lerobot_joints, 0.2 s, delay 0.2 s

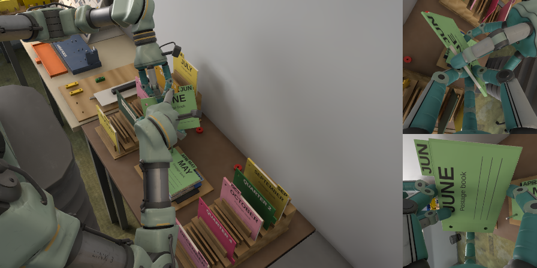R joints 27 18 -41 124 57 -83 -138, 475 44 229, 50 68 -55, -50 -29 -82, 116, tips 0 -63 148, 58 37 146, -57 34 146. L joints 58 35 -53 101 122 -103 147, 479 77 260, -9 -56 -82, -50 -69 53, 0, tips 0 12 146, 5 -4 145, -5 -4 145. Torso joints 481. Base. Camera 136 -542 870, 43 53 -73, 81 -58 5
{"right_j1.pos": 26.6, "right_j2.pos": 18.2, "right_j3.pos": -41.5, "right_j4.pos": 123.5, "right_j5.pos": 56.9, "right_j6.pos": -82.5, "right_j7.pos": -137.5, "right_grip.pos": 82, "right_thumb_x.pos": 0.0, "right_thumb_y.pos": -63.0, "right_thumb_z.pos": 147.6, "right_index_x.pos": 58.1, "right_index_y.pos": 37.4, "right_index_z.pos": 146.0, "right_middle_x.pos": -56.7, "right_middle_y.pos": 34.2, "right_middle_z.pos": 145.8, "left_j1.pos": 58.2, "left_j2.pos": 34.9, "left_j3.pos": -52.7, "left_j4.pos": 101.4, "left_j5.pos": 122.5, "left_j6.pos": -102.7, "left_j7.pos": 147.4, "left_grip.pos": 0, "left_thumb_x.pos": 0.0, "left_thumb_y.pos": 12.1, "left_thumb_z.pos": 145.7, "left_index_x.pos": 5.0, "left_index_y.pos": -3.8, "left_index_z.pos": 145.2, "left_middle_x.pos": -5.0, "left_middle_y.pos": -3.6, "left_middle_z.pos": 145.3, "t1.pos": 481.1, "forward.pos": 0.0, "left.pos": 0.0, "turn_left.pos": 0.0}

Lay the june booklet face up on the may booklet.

{"right_j1.pos": 36.3, "right_j2.pos": 26.6, "right_j3.pos": -55.7, "right_j4.pos": 123.6, "right_j5.pos": 51.9, "right_j6.pos": -71.9, "right_j7.pos": -127.3, "right_grip.pos": 72, "right_thumb_x.pos": 0.0, "right_thumb_y.pos": -47.3, "right_thumb_z.pos": 147.9, "right_index_x.pos": 47.7, "right_index_y.pos": 26.8, "right_index_z.pos": 147.6, "right_middle_x.pos": -52.5, "right_middle_y.pos": 31.0, "right_middle_z.pos": 146.4, "left_j1.pos": 58.2, "left_j2.pos": 34.9, "left_j3.pos": -52.7, "left_j4.pos": 101.4, "left_j5.pos": 122.5, "left_j6.pos": -102.6, "left_j7.pos": 147.4, "left_grip.pos": 0, "left_thumb_x.pos": 0.0, "left_thumb_y.pos": 5.1, "left_thumb_z.pos": 142.7, "left_index_x.pos": -3.0, "left_index_y.pos": 1.2, "left_index_z.pos": 140.2, "left_middle_x.pos": 3.0, "left_middle_y.pos": 1.4, "left_middle_z.pos": 140.3, "t1.pos": 481.4, "forward.pos": 0.2, "left.pos": -0.1, "turn_left.pos": 0.0}
